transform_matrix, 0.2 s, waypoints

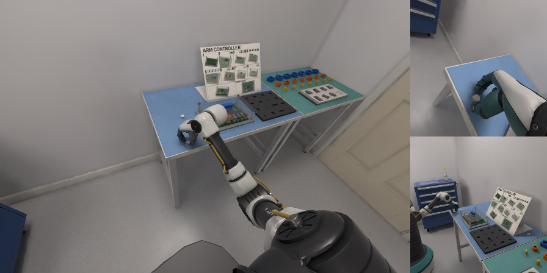R 540 -305 19, 0 0 -100, 92 38 0, 28, tips 15 25 124, 23 69 125, 7 69 125, -10 40 66, -22 39 59. Base. Head -36 40. Camera 135 -54 574, 51 -45 -73, -58 -81 9
matrix: -0.381 0.925 0.000 0.540 0.925 0.381 0.001 -0.305 0.001 0.000 -1.000 0.019; gripper: 0.028; thumb: 0.015 0.025 0.124; index: 0.023 0.069 0.125; middle: 0.007 0.069 0.125; ring: -0.010 0.040 0.066; little: -0.022 0.039 0.059
base: 0.000 0.000 0.000
head: -0.627 0.697

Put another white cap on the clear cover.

matrix: -0.381 0.925 0.000 0.540 0.925 0.381 0.001 -0.305 0.001 0.000 -1.000 0.018; middle: 0.007 0.068 0.125
